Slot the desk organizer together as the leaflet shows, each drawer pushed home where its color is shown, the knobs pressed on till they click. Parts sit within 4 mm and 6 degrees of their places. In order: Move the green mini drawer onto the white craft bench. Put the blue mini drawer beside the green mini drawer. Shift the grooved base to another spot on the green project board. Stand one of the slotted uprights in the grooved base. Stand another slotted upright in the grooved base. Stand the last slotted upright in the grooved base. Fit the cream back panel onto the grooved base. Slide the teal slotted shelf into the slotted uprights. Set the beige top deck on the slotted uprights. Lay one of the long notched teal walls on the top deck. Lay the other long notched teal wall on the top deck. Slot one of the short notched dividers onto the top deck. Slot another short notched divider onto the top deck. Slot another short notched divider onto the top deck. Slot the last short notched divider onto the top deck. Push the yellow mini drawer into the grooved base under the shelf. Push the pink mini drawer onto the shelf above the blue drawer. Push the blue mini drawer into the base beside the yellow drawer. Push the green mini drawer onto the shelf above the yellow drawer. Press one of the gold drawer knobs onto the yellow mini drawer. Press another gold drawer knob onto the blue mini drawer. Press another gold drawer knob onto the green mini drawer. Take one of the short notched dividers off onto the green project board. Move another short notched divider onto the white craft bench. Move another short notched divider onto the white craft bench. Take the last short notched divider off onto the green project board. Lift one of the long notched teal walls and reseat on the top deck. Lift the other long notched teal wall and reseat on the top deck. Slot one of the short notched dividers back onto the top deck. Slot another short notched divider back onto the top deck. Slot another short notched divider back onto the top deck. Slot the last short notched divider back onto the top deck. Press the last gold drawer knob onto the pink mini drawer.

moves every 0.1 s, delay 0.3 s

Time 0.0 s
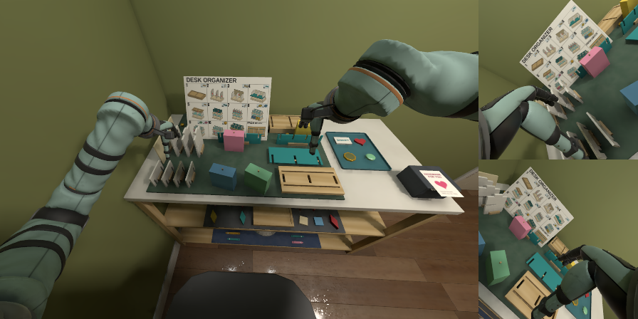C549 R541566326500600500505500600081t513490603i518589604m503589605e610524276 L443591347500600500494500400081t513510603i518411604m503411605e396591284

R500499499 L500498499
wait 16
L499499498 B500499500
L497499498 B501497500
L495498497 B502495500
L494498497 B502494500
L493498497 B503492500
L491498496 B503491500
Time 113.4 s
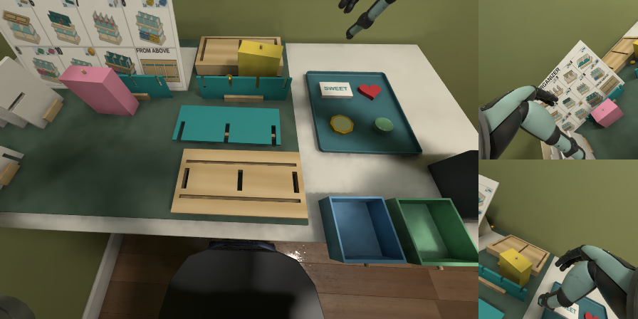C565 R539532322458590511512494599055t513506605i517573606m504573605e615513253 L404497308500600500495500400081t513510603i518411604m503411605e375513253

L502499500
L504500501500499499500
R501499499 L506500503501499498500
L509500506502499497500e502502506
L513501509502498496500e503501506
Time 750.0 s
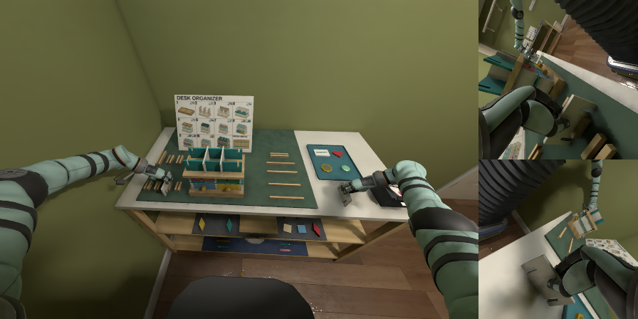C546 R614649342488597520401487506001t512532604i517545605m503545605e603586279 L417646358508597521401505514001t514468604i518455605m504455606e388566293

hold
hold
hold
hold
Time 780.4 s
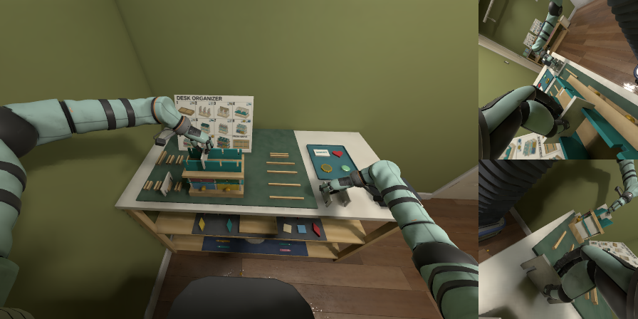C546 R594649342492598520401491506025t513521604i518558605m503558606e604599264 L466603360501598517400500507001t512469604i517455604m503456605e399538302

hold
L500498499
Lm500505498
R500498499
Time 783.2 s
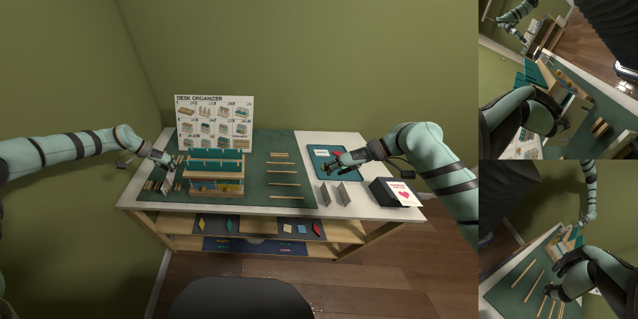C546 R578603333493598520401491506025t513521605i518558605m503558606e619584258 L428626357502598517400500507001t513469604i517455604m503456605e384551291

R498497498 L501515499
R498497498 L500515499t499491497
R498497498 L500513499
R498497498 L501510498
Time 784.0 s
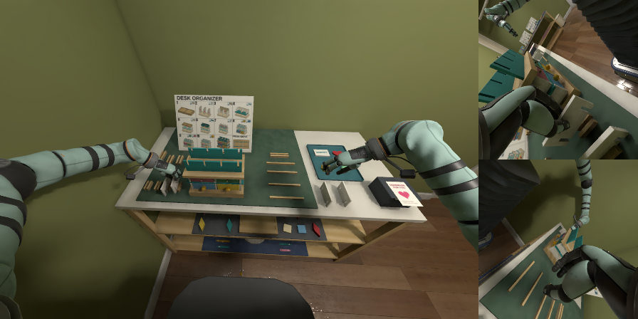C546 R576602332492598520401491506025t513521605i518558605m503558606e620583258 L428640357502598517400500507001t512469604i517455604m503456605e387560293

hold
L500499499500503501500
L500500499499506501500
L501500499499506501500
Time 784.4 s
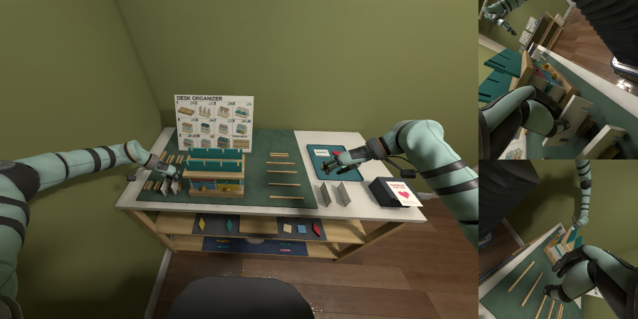C546 R576602332492598520401491506025t513521605i518558605m503558606e620583258 L428641357501598517400500507001t512469604i517455604m503456605e388561293

L501500499500506500500
L500499499500504500500
L500498499
hold
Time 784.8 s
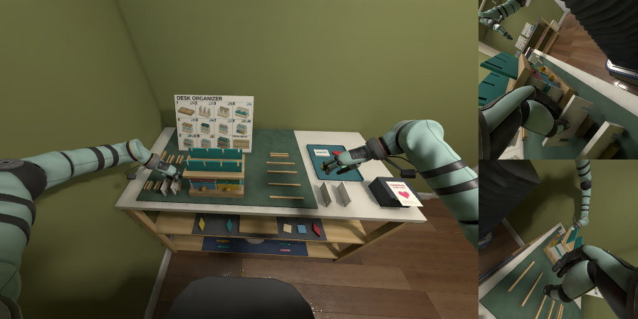C546 R576602332492598520401491506025t513521605i518558605m503558606e620583258 L428642357502599516401499515001t512469604i517455604m503456605e389562295

hold
L500499499
L500500499
L500501499
L500501500
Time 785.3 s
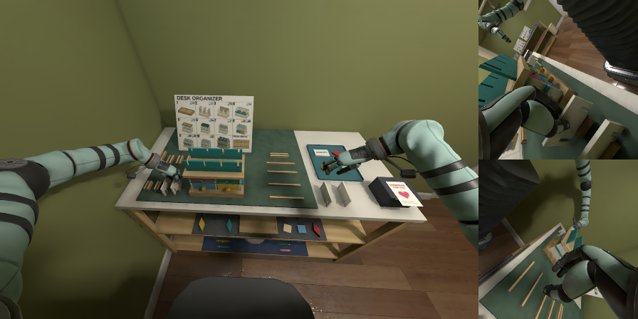C546 R576602332492598520401491506025t513521605i518558605m503558606e620583258 L428642357502599516401499517001t512469604i517455604m503456605e390562296

L500501500
L500501499
L500501498
L500501498
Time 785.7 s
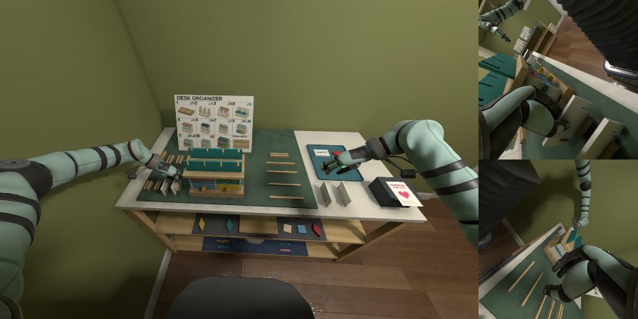C546 R576602332492598520401491506025t513521605i518558605m503558606e620583258 L428643357502599516401499517001t512469604i517455604m503456605e391563296

L500502499
L500502499
L499501498
L499501498
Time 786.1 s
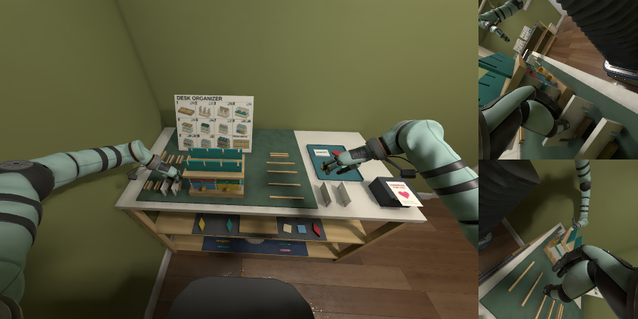C546 R576602332492598520401491506025t513521605i518558605m503558606e620583258 L429644357502599516401499517001t512469604i517455604m503456605e391564296

hold
L500500499
hold
L501499499
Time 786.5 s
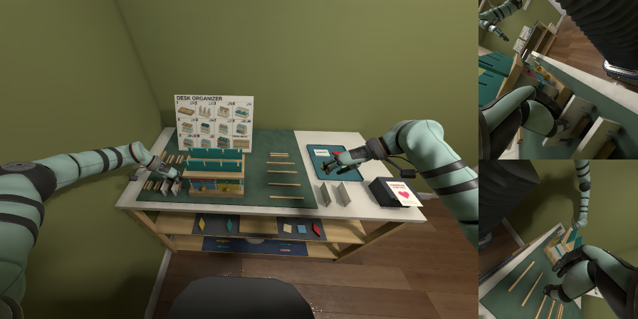C546 R576602332492598520401491506025t513521605i518558605m503558606e620583258 L428646357502599516401499517001t512469604i517455604m503456605e391565296

L501500499
L500500499
hold
L500500499
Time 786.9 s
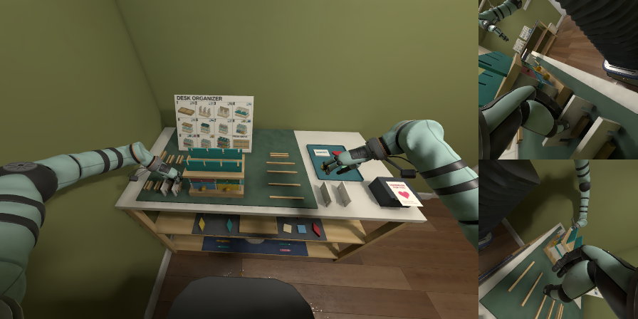C546 R576602332492598520401491506025t513521605i518558605m503558606e620583258 L428646357502599516401499517001t512469604i517455604m503456605e392565296

L500501499
L500498499
hold
L499499499
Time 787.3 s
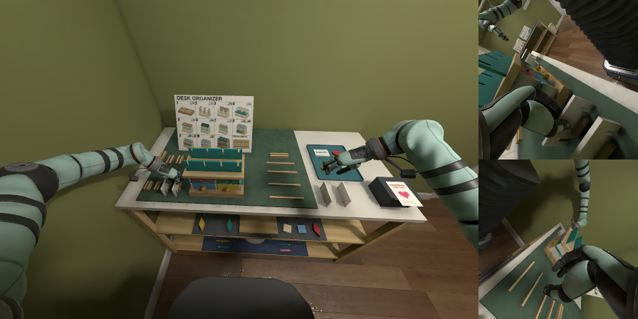C546 R576602332492598520401491506025t513521605i518558605m503558606e620583258 L428647357502599516401499517001t512469604i517455604m503456605e392565296

hold
hold
hold
Lt499492497m501504498
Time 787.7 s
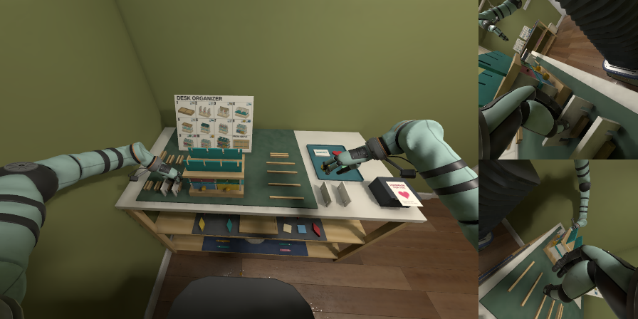C546 R576602332492598520401491506025t513521605i518558605m503558606e620583258 L428646357502599516401499517001t512469604i517455604m503456605e392565296

Lt499497499i500502499m500502499
Lt500501500i500499500m500499500
Lt500501500
Lt500501500i500498500m500498500
Lt500502500i500497500m500497500
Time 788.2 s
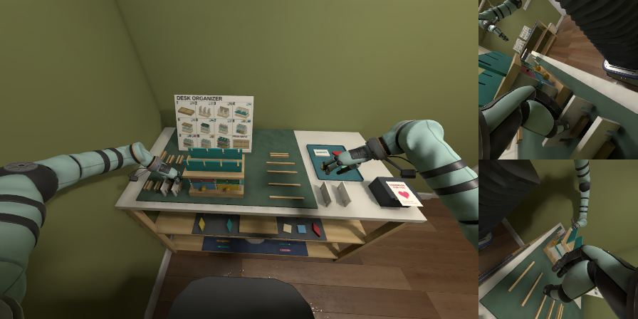C546 R576602332492598520401491506025t513521605i518558605m503558606e620583258 L428646357502599516401499517004t512471604i517454604m503455605e392565296

Lt500502500
Lm500496500
Li500498501m500495500
Lt501505500i500493501m500491500
Lm501493500
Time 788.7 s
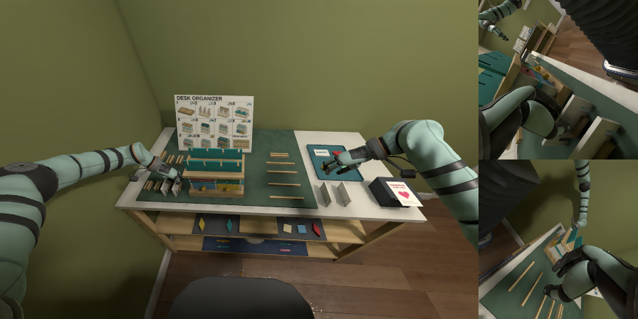C546 R576602332492598520401491506025t513521605i518558605m503558606e620583258 L428646357502599516401499517009t512473604i517451604m503452605e392565296

hold
hold
hold
hold
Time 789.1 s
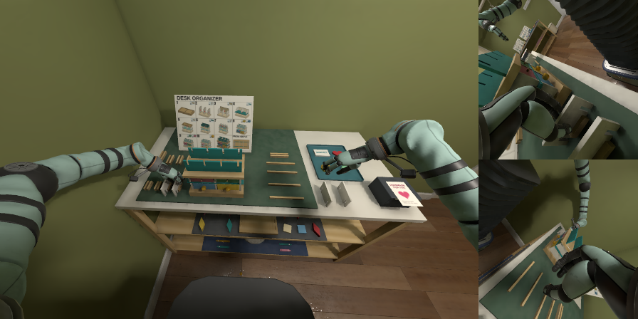C546 R576602332492598520401491506025t513521605i518558605m503558606e620583258 L428646357502599516401499517020t513477604i517445605m503444605e392565296

hold
L500496499
L500492499
L500487498
L499483498i500499500
L497476498
L496468497t500501500m500499500
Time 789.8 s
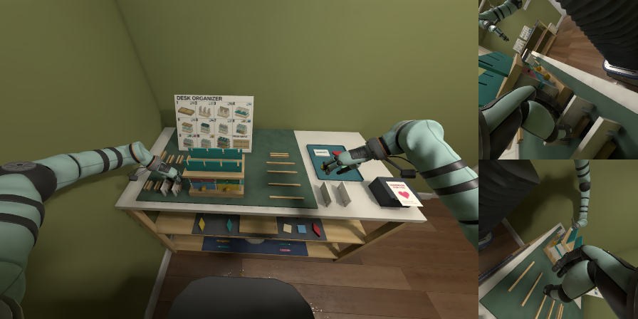C546 R576602332492598520401491506025t513521605i518558605m503558606e620583258 L428645357502599516401499517022t513478604i517444605m504443605e391564296

L496463494
L496458492t500501500i500499500
L497455489t500501500
L499454486
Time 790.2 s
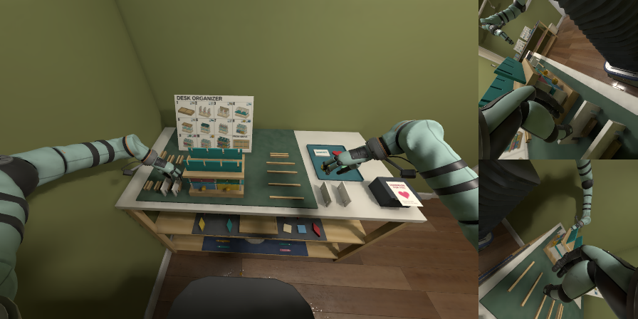C546 R576602332492598520401491506025t513521605i518558605m503558606e620583258 L427635357502599516401499517022t513478604i517443605m504443605e388558294

L502455485
L504458484
L504465485
L504472487
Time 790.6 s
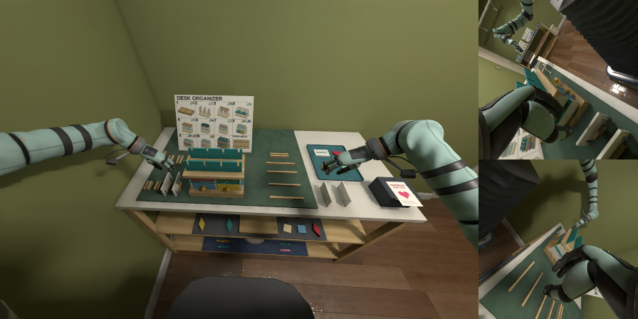C546 R576602332492598520401491506025t513521605i518558605m503558606e620583258 L426616352502599517401499517024t513479604i517442605m504442605e381545288

L503480490
L502488493
L501493497
hold
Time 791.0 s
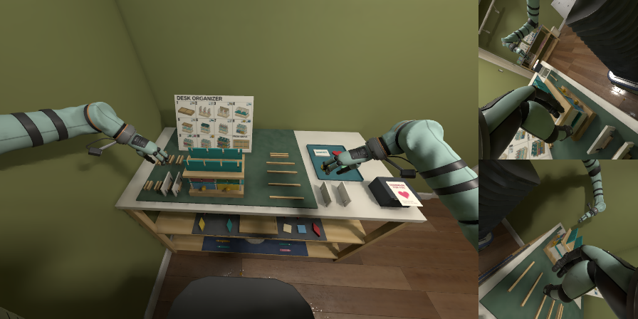C546 R576602332492598520401491506025t513521605i518558605m503558606e620583258 L427601347502599517401499517024t513479604i517442605m504442605e377537281

hold
hold
R501500500501500498500 L500499498
R502502502501500496500
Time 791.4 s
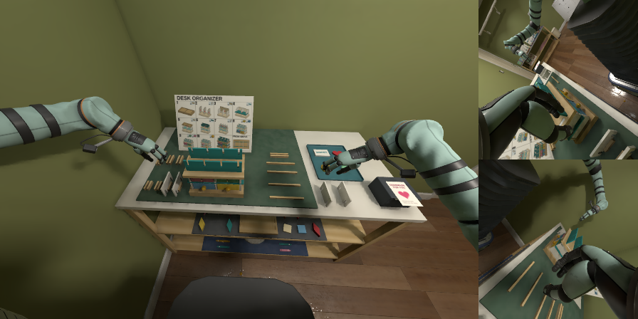C546 R576602332492598520401491506025t513521605i518558605m503558606e620583258 L428598345502599516401499517024t513479604i517442605m504442605e377536280

R503504505502500494500
R504507509504500491500
R506510512505500488500
R507512514506500486500
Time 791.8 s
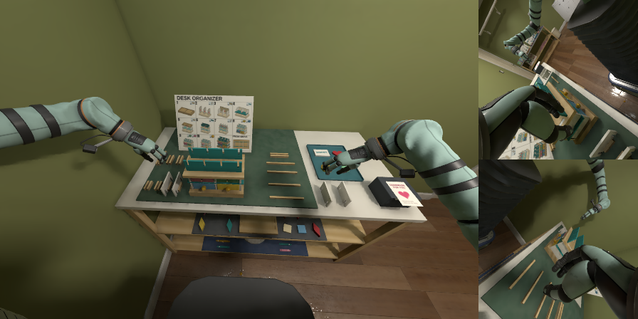C546 R577602333495598521400494506025t513521605i518558605m503558606e620583258 L428598345502599516401499517024t513479604i517442605m504442605e377536280

R507512516506501484500
R507513516506501483500
R507513516507500483500
R507512516507500483500
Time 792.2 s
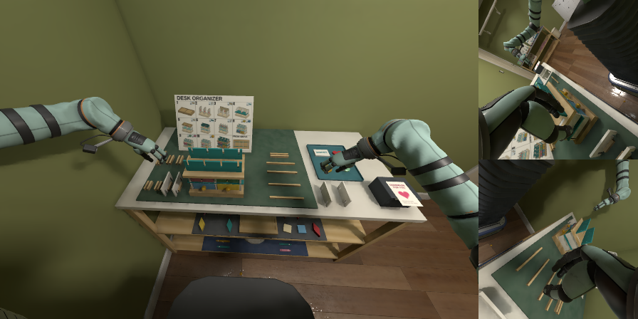C546 R580607338512596527401511505025t513521605i518558605m503558606e618583262 L428598345502599516401499517024t513479604i517442605m504442605e377536280

R506511515507500484500
R505510514507499484500
R505506513508497484500
R505504512508496484500e491508506
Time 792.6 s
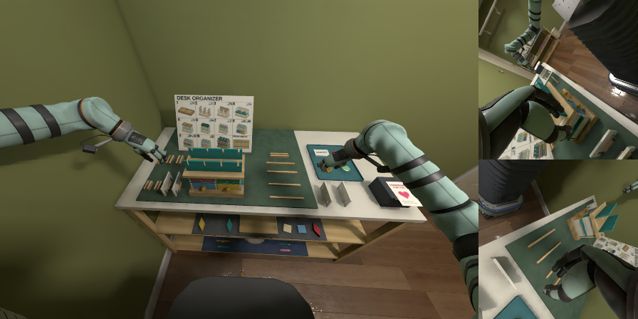C546 R583613345533588534406532508025t513521605i518558605m503558606e614585266 L428598345502599516401499517024t513479604i517442605m504442605e377536280

R505503510508496484500e491508505
R504501510508496484500
R503501509507495484500
R503501509507495485500
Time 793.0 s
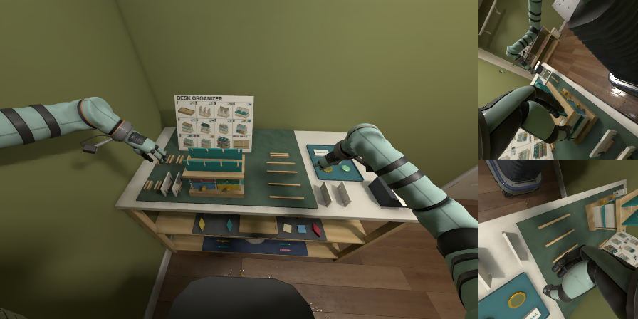C546 R587616352551574544416553509025t513521605i518558605m503558606e611587269 L428598345502599516401499517024t513479604i517442605m504442605e377536280

R503501510508495485500
R503501511508495484500
R503500510508495484500
R502500509507494485500
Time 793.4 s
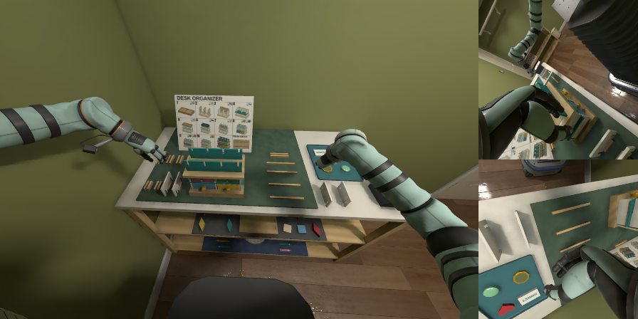C546 R589617358565552556432573511025t513521605i518558605m503558606e609589270 L428598345502599516401499517024t513479604i517442605m504442605e377536280

R500500509507494486500
R498499508508493486500
R495497507507493485500
R493495507507493485500
